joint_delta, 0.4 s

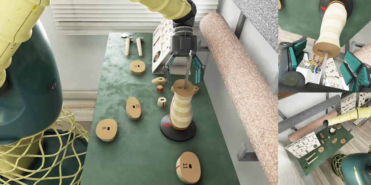R joints 140 0 48 97 118 93 -36, 692 14 220, 15 -66 -73, 97 23 0, 92. Torso joints 405. Base. Camera 678 -607 698, -16 73 -66, 98 22 1

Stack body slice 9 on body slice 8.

R525476533538541502547500 B500500500
